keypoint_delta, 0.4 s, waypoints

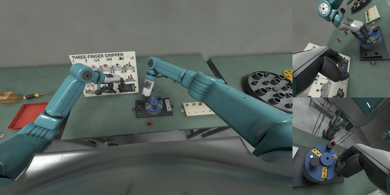R 12 548 334, 0 100 1, -44 1 -90, 15, tips 15 32 124, 24 62 125, 6 61 124. L -172 479 357, 0 100 0, -71 0 -70, 30, tips 15 -24 124, 24 -70 125, 6 -69 125. Base. Camera 650, 0 85 53, 100 0 0

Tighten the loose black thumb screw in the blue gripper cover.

R501500500504500472495500526t501516495i498492498m500494498 L501500500t500500500i500500500m500499500 B500500500
